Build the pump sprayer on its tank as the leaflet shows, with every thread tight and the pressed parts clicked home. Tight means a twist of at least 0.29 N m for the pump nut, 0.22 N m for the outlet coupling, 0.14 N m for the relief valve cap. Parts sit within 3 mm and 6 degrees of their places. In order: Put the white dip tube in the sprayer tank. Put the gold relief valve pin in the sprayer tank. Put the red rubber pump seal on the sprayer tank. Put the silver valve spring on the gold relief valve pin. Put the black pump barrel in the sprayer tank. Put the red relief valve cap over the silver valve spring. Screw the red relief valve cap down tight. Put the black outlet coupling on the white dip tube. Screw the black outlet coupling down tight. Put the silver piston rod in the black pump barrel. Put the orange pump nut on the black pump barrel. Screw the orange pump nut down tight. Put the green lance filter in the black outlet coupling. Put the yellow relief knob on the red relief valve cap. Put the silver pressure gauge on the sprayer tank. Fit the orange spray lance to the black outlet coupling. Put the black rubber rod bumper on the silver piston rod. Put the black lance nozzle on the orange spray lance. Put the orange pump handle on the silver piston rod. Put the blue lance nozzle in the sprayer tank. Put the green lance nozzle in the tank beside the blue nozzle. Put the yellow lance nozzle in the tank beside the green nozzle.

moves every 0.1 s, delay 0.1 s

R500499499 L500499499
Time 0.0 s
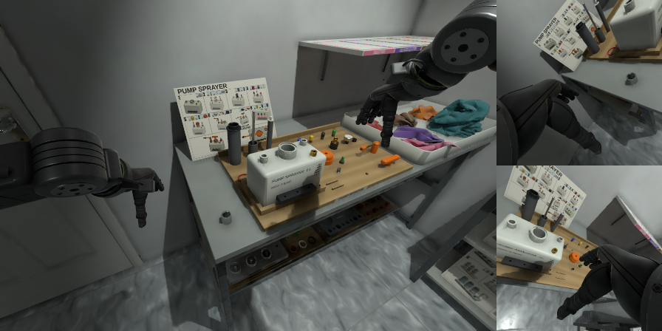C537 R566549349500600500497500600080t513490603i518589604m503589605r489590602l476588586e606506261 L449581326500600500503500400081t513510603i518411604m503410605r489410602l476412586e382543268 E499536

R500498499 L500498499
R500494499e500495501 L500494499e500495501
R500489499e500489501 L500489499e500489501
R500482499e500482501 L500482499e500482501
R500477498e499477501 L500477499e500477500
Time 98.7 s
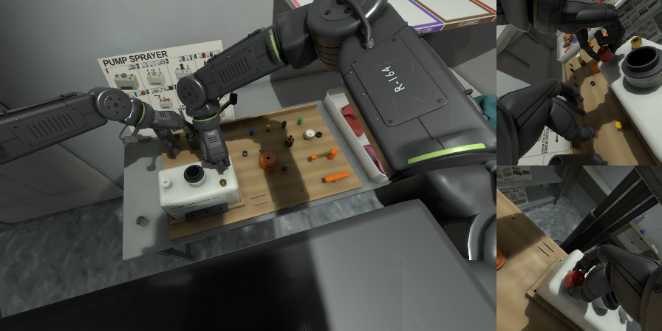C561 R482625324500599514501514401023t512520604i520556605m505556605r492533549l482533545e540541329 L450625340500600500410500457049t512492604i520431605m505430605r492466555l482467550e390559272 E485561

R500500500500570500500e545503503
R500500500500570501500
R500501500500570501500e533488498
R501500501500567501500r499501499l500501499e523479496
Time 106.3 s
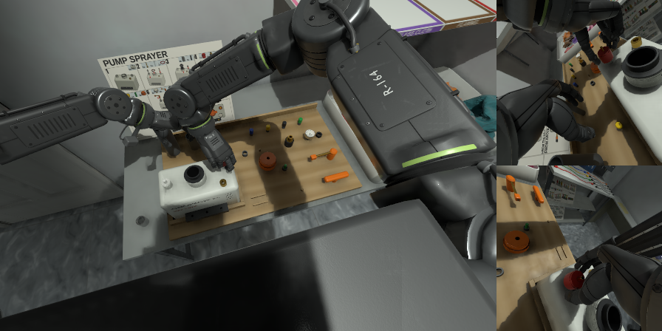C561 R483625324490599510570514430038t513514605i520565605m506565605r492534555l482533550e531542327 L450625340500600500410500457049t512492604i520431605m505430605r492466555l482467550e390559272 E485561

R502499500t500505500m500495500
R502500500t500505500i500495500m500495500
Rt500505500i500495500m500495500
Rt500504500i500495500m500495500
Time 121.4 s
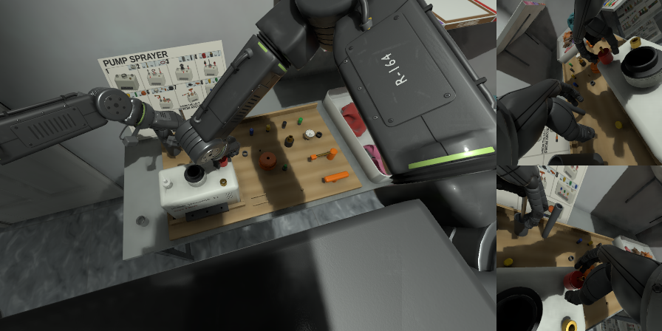C561 R483626325497599488525513596040t512512605i520566605m506566605r492533554l482533547e534531326 L450625340500600500410500457049t512492604i520431605m505430605r492466555l482467550e390559272 E485561

R501499499502434501500e558520512
R501498499503434502500e560520508
R501498498503433502500e560518504
R501499497502433503500e553513500
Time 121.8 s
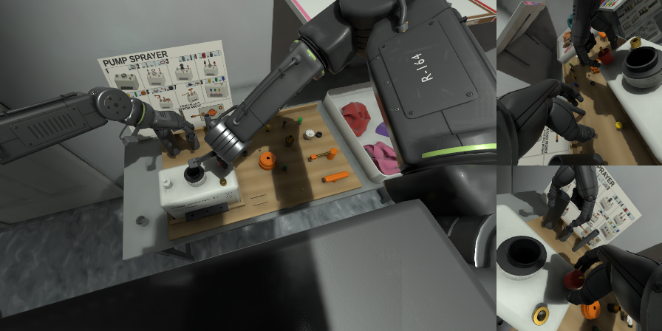C561 R482626325506599491448511585040t512512605i520566605m506566605r492534555l482533550e553537329 L450624340500600500410500457049t512492604i520431605m505430605r492466555l482467550e389559272 E485561

R501499498501435503500e538506497
R501500498500443503500e521497497
R500499498500450503500
R500499498500457503500e466456493
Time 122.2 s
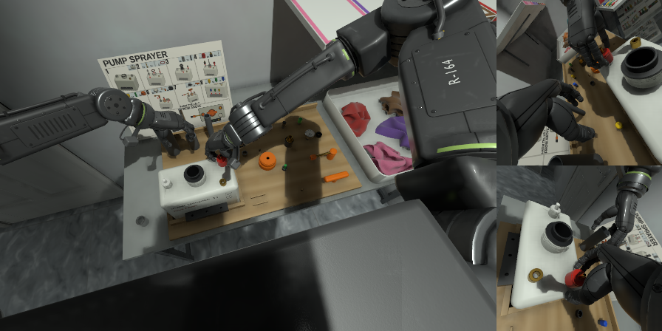C561 R483626324508600498404509526040t512512605i520566605m506566605r492534555l482533550e562536328 L450625340500600500410500457049t512492604i520431605m505430605r492466555l482467550e389559272 E485561

R499498501501467503500e471467495
R498497503501477503500
R499498501500482502500
R502500498499483501500
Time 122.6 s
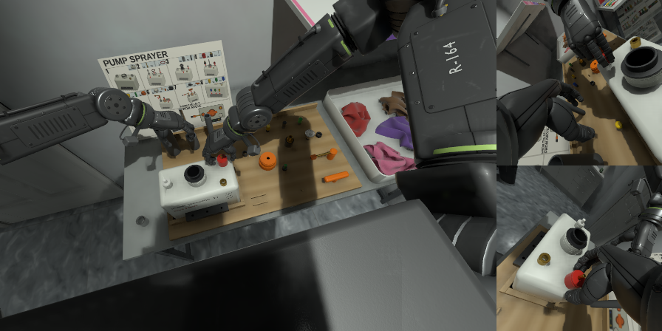C561 R483626325506600501401506485040t512512605i520566605m506566605r492534555l482533550e559532328 L450625340500600500410500457049t512492604i520431605m505430605r492466555l482467550e390559272 E485561

R503500499499483501500e524543504
R502499499500483501500
R501499499500483501500
R500500499500477501500
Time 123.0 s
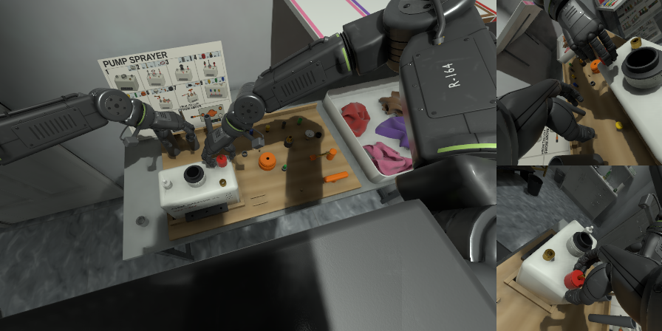C561 R482627325505600502406505465040t512512605i520566605m506566605r492534555l482533550e565544329 L450625340500600500410500457049t512492604i520431605m505430605r492466555l482467550e389560272 E485561

R500500499499461501500
R501501499499446502500e480535503
R501501499498436502500e464526504
R500500498497436502500e453513504
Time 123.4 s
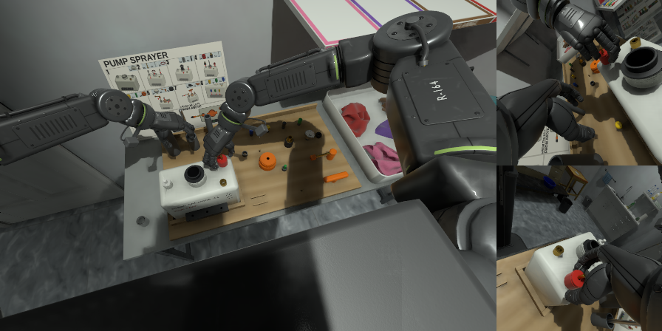C561 R483627325502600502440503420040t512512605i520566605m506566605r492534555l482533550e560555330 L450625340500600500410500457049t512492604i520431605m505430605r492466555l482467550e389560272 E485561

R499499498497440501500e448500502
R500499498498452500500e454491500
R500499499500470500500
hold
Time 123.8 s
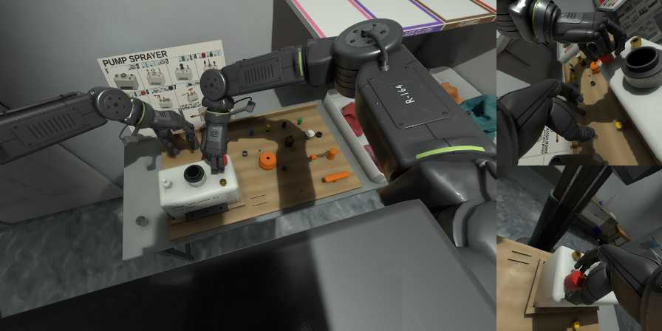C561 R483626324500600499493499400040t512512605i520566605m506566605r492534555l482533550e546554330 L450625340500600500410500457049t512492604i520431605m505430605r492466555l482467550e390559272 E485561

hold
R502500500
hold
hold
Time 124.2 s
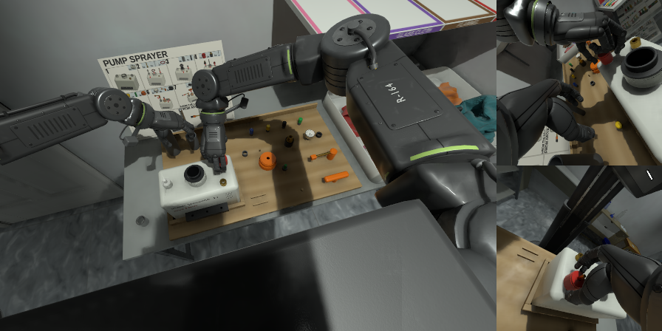C561 R483626325500600500499500400040t512512605i520566605m506566605r492534555l482533550e545553330 L450625340500600500410500457049t512492604i520431605m505430605r492466555l482467550e389559272 E485561

hold
hold
Re501511500
Rt500503500i500498500m500498500e506516499
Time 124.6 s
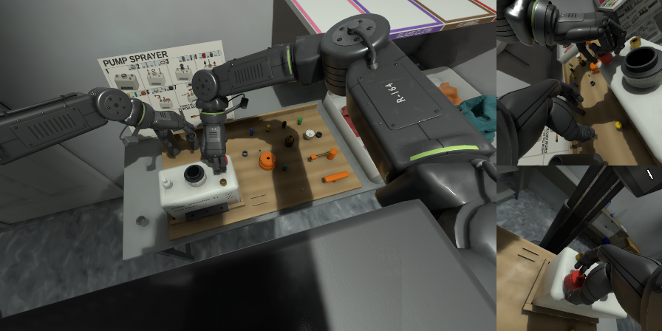C561 R483626325500600500499500400040t512512605i520566605m506566605r492534555l482533550e545554330 L450625340500600500410500457049t512492604i520431605m505430605r492466555l482467550e390559272 E485561

Rt500505500i500495500m500496500
Rt500505500m500496500
Rt500505499i500496500m500496500
Rt500505499i500496500m500496500
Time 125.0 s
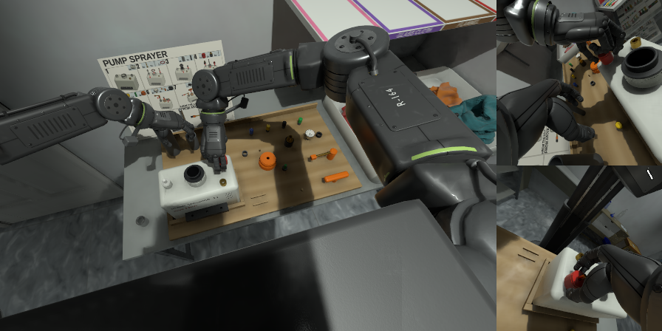C561 R483626325500600500499500400031t512517605i520561605m506561605r492534555l482533550e546557330 L450624340500600500410500457049t512492604i520431605m505430605r492466555l482467550e389559272 E485561

Rt500504500i500496500m500496500
Rt500498500i500496500m500496500
Ri500496500m500496500
Ri500496500m500501500
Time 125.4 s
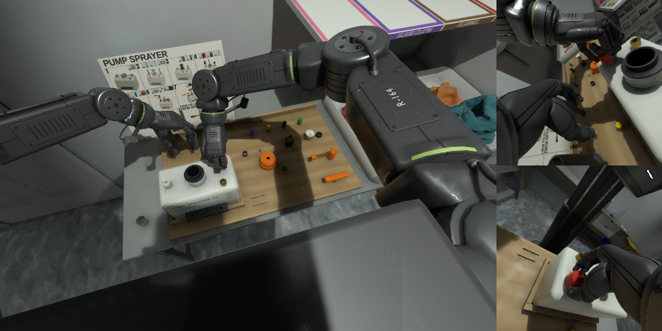C561 R483626325500600500499500400027t512518604i520557605m506558605r492534555l482533550e546557330 L450624340500600500410500457049t512492604i520431605m505430605r492466555l482467550e389559272 E485561

R501500500t501503500i499499500m500499500
R501500501500501500500t501511499i499497499m499496499r500500498l500500499
R501500500500510500500t502517496i499494498m499492497l500500498
R501500500500522500500t501512497i499494498m500494498r500500497
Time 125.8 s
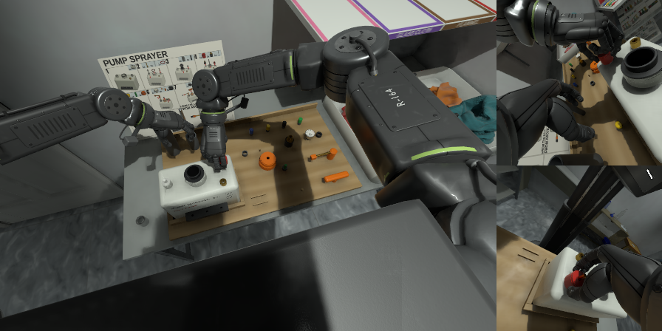C561 R483626325500600500496500400023t513521604i520557605m505557605r492534554l482533549e547557330 L450624340500600500410500457049t512492604i520431605m505430605r492466555l482467550e390559272 E485561

R501500499500538500500t501511497i499492498m500493498l500500498
R501500499500550500500t501512497m500492498r500500498l501500498e539496499
R501500499500558500500t501514497i499491498r500500498
R501500500500561501500t501516496m500491497r500500498l500500498e541482496
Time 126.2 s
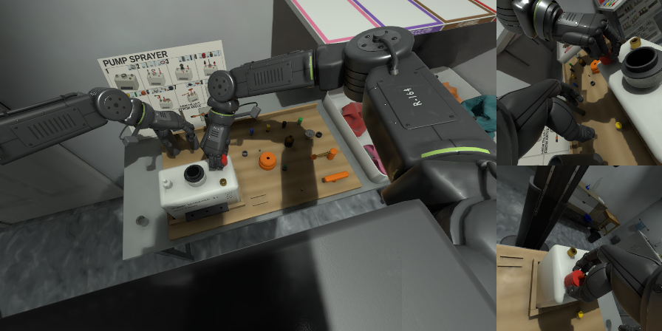C561 R482627325501600501446501416023t512521604i520556605m505557605r492534552l483533547e559556330 L450624340500600500410500457049t512492604i520431605m505430605r492466555l482467550e389559272 E485561

R501500500500561501500t502517496i498491498r500500498l500500498
R501500500500560501500r499500498
R501500500500551501500i498490497r499500498l500500498e499454498
R501499499500541501500e491459498
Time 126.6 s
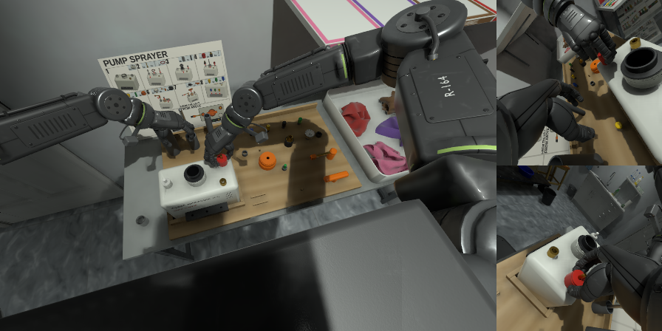C561 R482627325501600501404502472022t513522604i520557605m506557605r492533549l482533545e566544329 L450625340500600500410500457049t512492604i520431605m505430605r492466555l482467550e389560273 E485561

R501499498499531501500e498482498
R501500498499525501500
R501500499500521501500r500501499l500501499
R501499499501516501500
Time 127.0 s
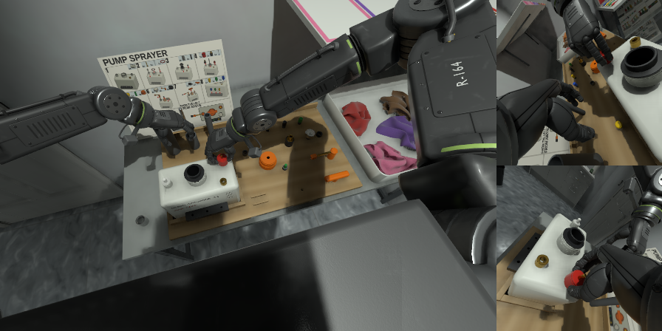C561 R483626325501600499400501505022t511521604i521556605m506557605r491534548l482534544e568541328 L450624340500600500410500457049t512492604i520431605m505430605r492466555l482467550e390559272 E485561

R501500500501512501500
R501500500500508500500
R501500500500506500500
Rt505517495m499490496r500501499l500501500
